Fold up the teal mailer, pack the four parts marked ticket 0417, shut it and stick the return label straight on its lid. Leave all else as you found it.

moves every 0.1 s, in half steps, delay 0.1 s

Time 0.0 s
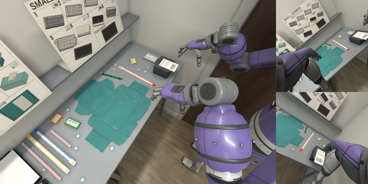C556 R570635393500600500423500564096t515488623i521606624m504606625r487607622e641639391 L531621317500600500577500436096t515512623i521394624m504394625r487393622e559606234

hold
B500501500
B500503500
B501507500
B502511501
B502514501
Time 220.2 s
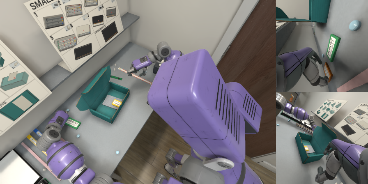C556 R498661388467594494409466478030t516516607i516577607m506543574r490540566e590669378 L389685326432567532458500409028t516483621i516424619m506456572r490460563e466661245

R510498512
Lr500500501
R500500500
L498500501t501501500i500499500
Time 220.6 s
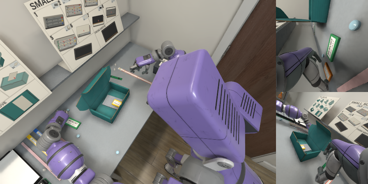C556 R500661389466594494408466482030t516516607i516577607m506543574r490540566e591669378 L389685326432567531458500409043t514493619i515414620m506456574r490460566e466661245

L481502507500502500500t501500500
L466508514500504500500
L467520516
L479528514
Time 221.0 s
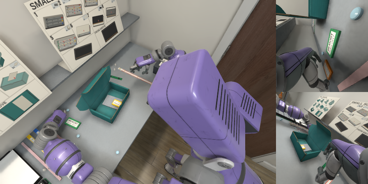C556 R500661389467594494408466482030t516516607i516577607m506543574r490540566e591669378 L384688328433567533456500410043t515493620i515413620m506456574r490460566e464654252

L490526507
L497520503t500498497i500503496
L500516500t500495492i500505492
L500514500
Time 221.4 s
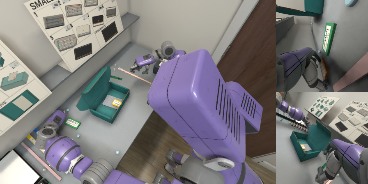C556 R500660389466594494408466482030t516516607i516577607m506543574r490540566e591669378 L383691329433566533456500410040t512491617i515416617m506456574r490460566e465652256

Lt503495499i501505500m500500499
Lt503487498i502513498m500500497r500500498
L501506498t503486498i502515497r500500497
Lt502490497i501509496m500500497
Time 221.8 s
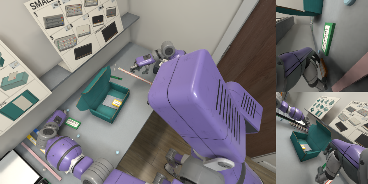C556 R500661389466594494408466482030t516516607i516577607m506543574r490540566e591669378 L383692330433566533456500410032t513486613i515421614m506456572r490460564e465652257

Lt503490498i502510497m500500497r500500497
Lt503492499i502508498m500500497r500500497
Lm500500497
Li501508498m500500497r500500497
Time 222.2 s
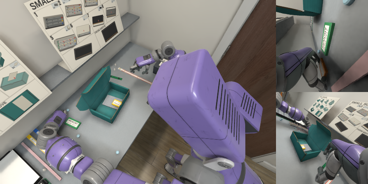C556 R500661389466594494408466482030t516516607i516577607m506543574r490540566e591669378 L383692330433566533456500410032t513486612i515421613m506456568r490460561e465652257

Lm500500497
Lt502492499m500500497r500499497
hold
Li501507499m500500497r500499498
Lt503493499m500499498r500499499
L501500498r500499499
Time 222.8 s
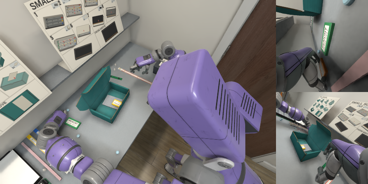C556 R500661389466594494408466482030t516516607i516577607m506543574r490540566e591669378 L383692330433566533456500410033t513486612i515420613m506456563r490458557e465652257

L501492498m500499499r500499499
L503486497t502493499
L510484493
L521484486i501506498
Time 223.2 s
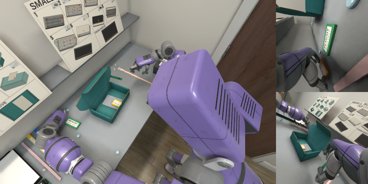C556 R500661389466594494408466482030t516516607i516577607m506543574r490540566e591669378 L384690329433567532456500410031t515485612i515422613m506455563r490457556e465654254

L529480479
L521486486
Lt500493498
hold
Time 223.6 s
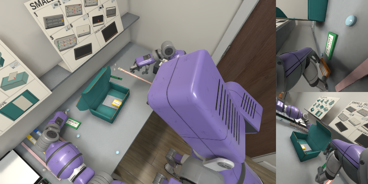C556 R500660389466594494408466482030t516516607i516577607m506543574r490540566e591669378 L388687326433567532456500410031t515485612i515423612m506455562r490457556e465660246

L500500500
hold
hold
L530474481
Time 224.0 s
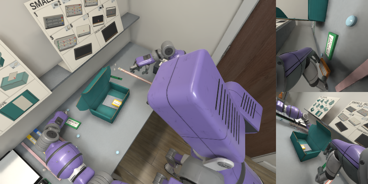C556 R500661389466594494408466482030t516516607i516577607m506543574r490540566e591669378 L388687326433567533456500410031t515485612i515422612m506455562r490457556e465660246

L562450462
L582446452499500498500
L585454457499500496500t500498499i500501499e510518418
L591466463498500492500t500506498i501506497m500502512r500502510
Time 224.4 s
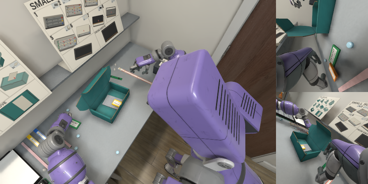C556 R500660389466594494408466482030t516516607i516577607m506543574r490540566e591669378 L403676317433567532457500410022t515478610i516428610m506455562r490457556e467666229

L601476467498500492500t501504496i502509497
L603482468498498492500t501503497i501507498
L602484471496498493500t501499498i501506499m500499503
L603484475495500491500t501495500i501505500
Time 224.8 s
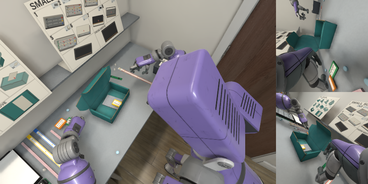C556 R500661389466594494408466482030t516516607i516577607m506543574r490540566e591669378 L424672310436571530458500409020t516482606i518436608m506457574r490459566e471669216

L601486482497500490500
L599488503498498492500t500496500i500505500
L592490530496498493500t500495500i500505500
L583494557496500493500t500495500i500505500
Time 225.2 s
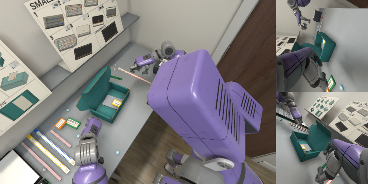C556 R500660389466594494408466482030t516516607i516577607m506543574r490540566e591669378 L445669310439575527459500409012t517476607i518442608m506456574r490459566e472671215

L569498574498500492500t501495500i501505500
L556500592498498492500t501495500i501505500
L537500602498498492500t501495500i501504500
L520500607496500493500t500495500i500503500e505494613
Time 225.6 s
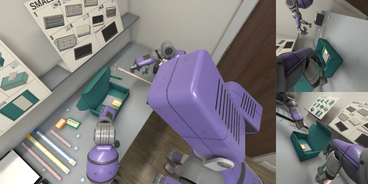C556 R500661389467594494408466482030t516516607i516577607m506543574r490540566e591669378 L457669328443578525460500408002t518470607i519448608m506456574r490459566e471672235

L506500609496500493500t500494500e508486608
L502502608498498494500t500495500
L497508607499498496500t500495500e503466584
L482526588499500498500t500495499e499468554
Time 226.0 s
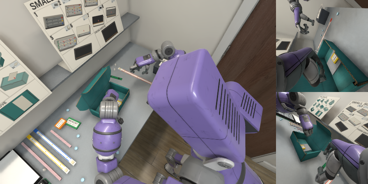C556 R500661389467594494408466482030t516516607i516577607m506543574r490540566e591669378 L459670351446582522461499408000t518464607i519449608m506456574r490459566e473667257

L467548566t500495499e505486532
L473568535t500495499e512514507
L487574512t500499499i500501499
L498560499t500497497i501504497m500500499r500500499
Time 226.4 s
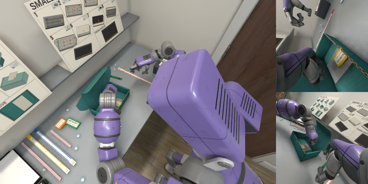C556 R500661389467594494408466482030t516516607i516577607m506543574r490540566e591669378 L454683361447582522461499408000t518460607i519448608m506456574r490459566e475668261

L499534496t501494496i502507496m500500497r500500497
L499516498502500499500t501493496i502507496
Lm500500497r500500497
Lm500500497r500500497
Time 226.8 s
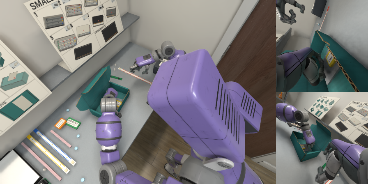C556 R500661389466594494408466482030t516516607i516577607m506543574r490540566e591669378 L454688360447582522461500408000t518460606i524451607m506456571r490459563e476670259

Lm500500497
L499494498t501494497i496504497r500500498
L502456493t500501502i495498500m500501500r499500500
L505416482t498515504i495484503m500500504r500500503
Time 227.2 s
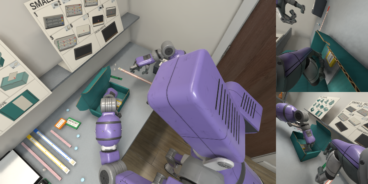C556 R500661389466594494408466482030t516516607i516577607m506543574r490540566e591669378 L454684360447582522461500408000t517460606i520449608m506456568r490459560e475669259

L509414452t498525503i497476503m500500506r500500506
L510442418497500497500t498522502i496474502
L507464400496500493500t500513501i497483501r500500503
L498476392495500489500t500506500i498492500
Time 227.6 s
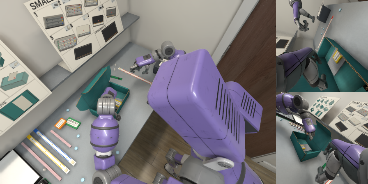C556 R500661389466594494408466482030t516516607i516577607m506543574r490540566e591669378 L456670345448583522461500408029t515484610i516423611m506456574r490459566e470666250

L484488392494500487500
L470496394494500487500
L459500393494500487500
L450504398494500487500
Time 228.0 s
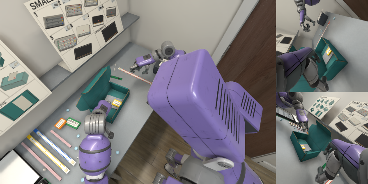C556 R500661389466594494408466482030t516516607i516577607m506543574r490540566e591669378 L451668322456588519461500408033t515486610i515420611m506456574r490459566e467666232

L435508412494500487500
L422514431494498487500
L407524464492498488500
L395532497492500488500
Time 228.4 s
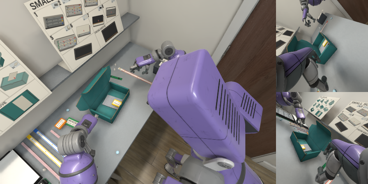C556 R500660389466594494408466482030t516516607i516577607m506543574r490540566e591669378 L435671308464592515461500408033t515486610i515420611m506456574r490459566e466663222

L394536522495500489500
L400536537495500491500
L414536556496500495500
L429536566
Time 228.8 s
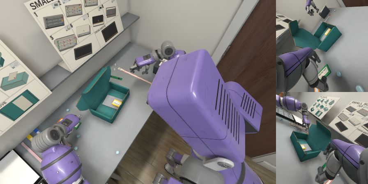C556 R500661389467594494408466482030t516516607i516577607m506543574r490540566e591669378 L414679315472595512460500408033t515486610i515420611m506456574r490459566e462656238

L461524546
L487508518501498502500
L499500502501498502500
hold
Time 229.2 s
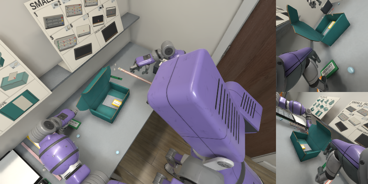C556 R500660389466594494408466482030t516516607i516577607m506543574r490540566e591669378 L409682321472595512461500408033t515486610i515420611m506456574r490459566e462653246

L499504502
L497520505499500498500
L496538509499502496500
L495546512497502497500
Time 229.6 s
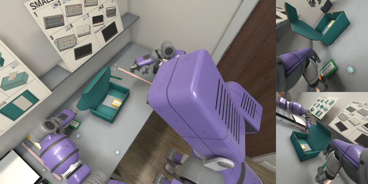C556 R500661389466594494408466482030t516516607i516577607m506543574r490540566e591669378 L409687322473595512461500408033t515486610i515420611m506456574r490459566e463653248

L493544512497502497500
L495536505
L498526501
L499516498
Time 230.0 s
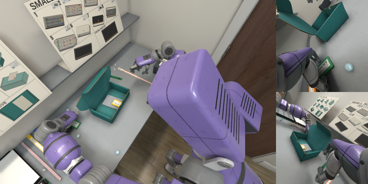C556 R500660389466594494408466482030t516516607i516577607m506543574r490540566e591669378 L408693323474596512460500409033t515486609i515420610m506456574r490459566e464653252

hold
Li500499501
hold
Lt501497498i501503498
Lt501495497i501505498
hold
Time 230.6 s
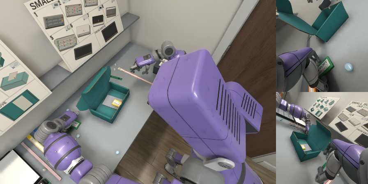C556 R500661389466594494408466482030t516516607i516577607m506543574r490540566e591669378 L408693323474596512460500408031t515485608i516421608m506456574r490459566e464653252

Lt501496499i501505500
Lt501495500i501505501
hold
Lt500499500i500502500
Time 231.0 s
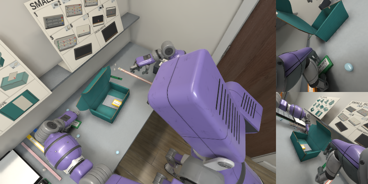C556 R500661389466594494408466482030t516516607i516577607m506543574r490540566e591669378 L408694324474596512460500408024t517480607i516425607m506456574r490459566e464653252

Lt500496499i501505499m500500497r500500497
L505506495t500492498i501509498
L510504493i501509498m500500497r500500497
L518502489t501491498i501509498m500500497r500500497
L523500487m500500497r500500497
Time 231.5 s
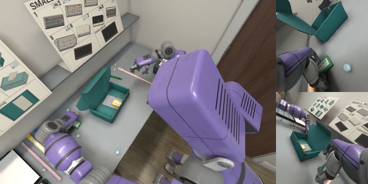C556 R500661389466594494408466482030t516516607i516577607m506543574r490540566e591669378 L409694323474596511460500408024t516480607i516426607m506456571r490459563e464655249

L524496489m500500497
L520488490m500500497r500500497
L517474493
L515468494m500500497r500499497
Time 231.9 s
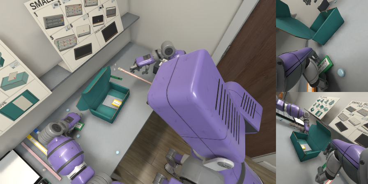C556 R500661389466594494408466482030t516516607i516577607m506543574r490540566e591669378 L414692320474596511460499408024t516480607i516426607m506456567r490459559e464659244

L508478498
Lm500500497r500499498
L500500500
hold
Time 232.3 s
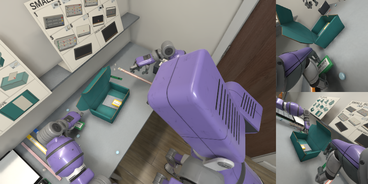C556 R500661389466594494408466482030t516516607i516577607m506543574r490540566e591669378 L415688320474596511460499408024t516480607i516426607m506456564r490458557e464658243

Lm500499499r500499499
hold
L501494498
L503460482
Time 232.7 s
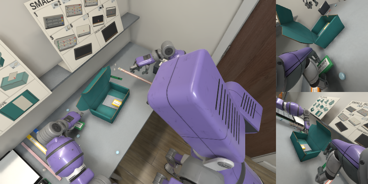C556 R500661389466594494408466482030t516516607i516577607m506543574r490540566e591669378 L415688320474596511460499408024t516480607i516426607m506455563r490457556e464658243

L511428466
L542430459
L574454462
L592468465
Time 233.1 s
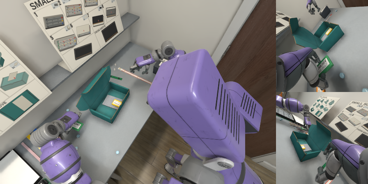C556 R500661389466594494408466482030t516516607i516577607m506543574r490540566e591669378 L421676313474596511460499408024t516480607i516426607m506455563r490457556e463659233

L598474470e511520445
L598478493e509514466
L593482521
L577490557
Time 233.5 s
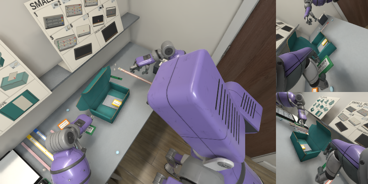C556 R500660389466594494408466482030t516516607i516577607m506543574r490540566e591669378 L441670309473596511460499408024t516480607i516426607m506455563r490457556e465662227

L561496582
L548500594
L543500598
L538500597502498499500
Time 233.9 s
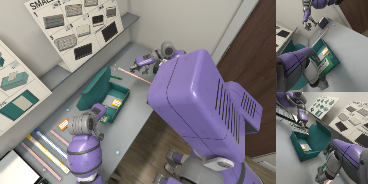C556 R500661389467594494408466482030t516516607i516577607m506543574r490540566e591669378 L454669326474596510460499408024t516480607i516426607m506455563r490457556e466662243

L535500600
L533502601
L529512596
L522544571
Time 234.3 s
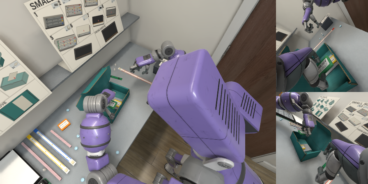C556 R500661389467594494408466482030t516516607i516577607m506543574r490540566e591669378 L462670347475596510461500408024t516480607i516426607m506455563r490457556e470659260

L512574542
L504580515
L501568504
L500546500
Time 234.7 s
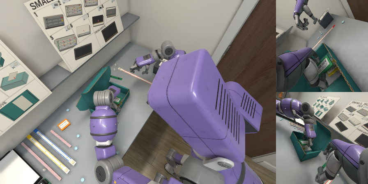C556 R500661389467594494408466482030t516516607i516577607m506543574r490540566e591669378 L464684355475596511461500408024t516480607i516426607m506455563r490457556e474665262

L500530500
L500514500
hold
hold
